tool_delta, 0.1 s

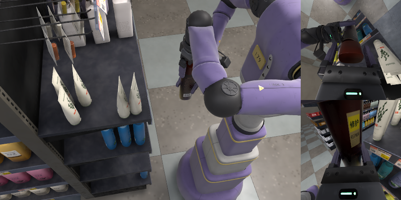R 121 737 503, -51 0 -86, -86 1 51, 45. L 124 639 511, 0 100 1, -72 1 -69, 67. Camera 1863, 0 85 52, 100 0 0

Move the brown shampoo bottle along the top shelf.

R501500500500500500481 L500500500500500501501
